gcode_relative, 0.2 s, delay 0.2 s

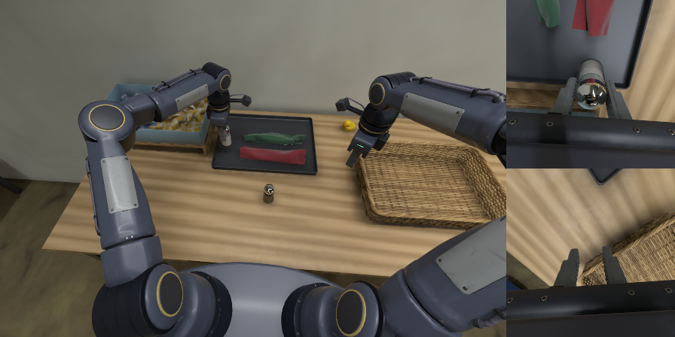R 460 -245 202, 0 0 -100, 85 -52 0, 30. L 610 161 112, -1 0 -100, -100 -1 1, 37. Base. Head 5 55. Camera 46 6 712, 57 5 -82, 9 -100 0

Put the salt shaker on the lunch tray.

T2 G91 G1 X25.0 Y1.3 Z-6.7 A0.0 B0.0 C0.0 S33.1
